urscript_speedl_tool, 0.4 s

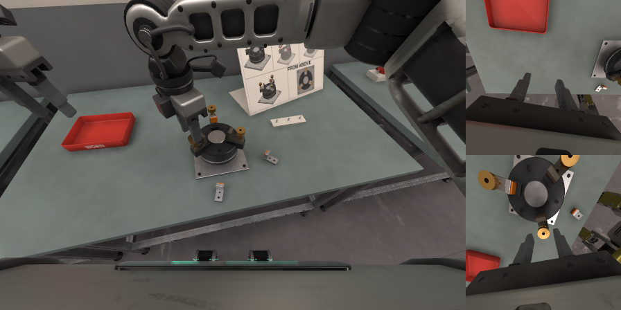R -103 281 265, 0 100 0, 67 0 -74, 39. L -370 210 259, 0 100 0, 100 0 0, 50. Base. Head 0 55. Camera 1293, 0 82 57, 100 0 0

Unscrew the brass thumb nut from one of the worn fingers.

speedl(in_tool([-0.002, -0.002, 0.035, 0.00, 0.00, 0.00]), a=5) # right
rq_move(171) # right
speedl(in_tool([0.000, 0.000, 0.000, 0.00, 0.00, 0.00]), a=5) # left
rq_move(139) # left
set_base([0.000, 0.000, 0.000])
set_head([0.00, 0.00])
